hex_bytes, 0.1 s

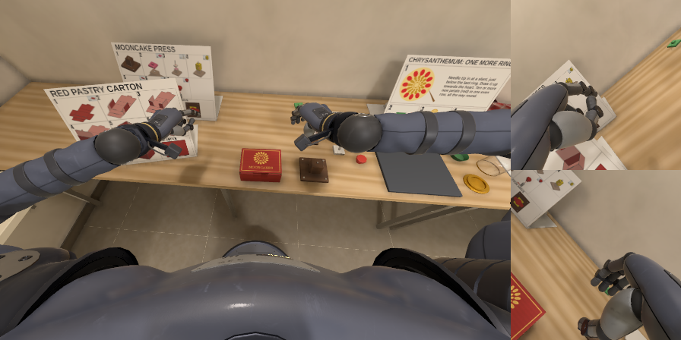R 135 399 371, -8 95 31, -29 -32 90, 47, tips 15 16 125, 21 78 125, 4 77 125, -12 78 122, -27 80 110. L -216 413 378, 11 91 39, -24 41 -88, 0, tips 32 -78 95, 29 -110 121, 5 -40 64, -10 -38 59, -22 -38 55. Base. Camera 616, 0 87 50, 100 0 0

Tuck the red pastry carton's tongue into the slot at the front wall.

79F8237DB7D07E9868827800800800800800800800800800800800800800800800800800800800800800FFF800800800800800800800800800800800800800800800800800800
